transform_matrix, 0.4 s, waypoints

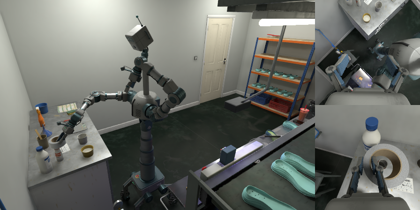R 730 -76 1112, 73 24 -64, 31 -95 -2, 21. L 233 201 1528, 32 -29 -90, -71 -70 -3, 96. Base. Camera 693 1314 1972, -48 -77 -43, -85 53 0
right matrix: 0.614 0.306 0.727 0.730 0.185 -0.952 0.244 -0.076 0.767 -0.015 -0.641 1.112; gripper: 0.021
left matrix: 0.622 -0.713 0.323 0.233 -0.651 -0.701 -0.292 0.201 0.434 -0.028 -0.900 1.528; gripper: 0.096
base: 0.000 0.000 0.000

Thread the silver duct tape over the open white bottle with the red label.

right matrix: 0.611 0.305 0.730 0.733 0.185 -0.952 0.243 -0.074 0.769 -0.013 -0.639 1.107; gripper: 0.001
left matrix: 0.622 -0.713 0.323 0.232 -0.651 -0.700 -0.293 0.201 0.435 -0.028 -0.900 1.529
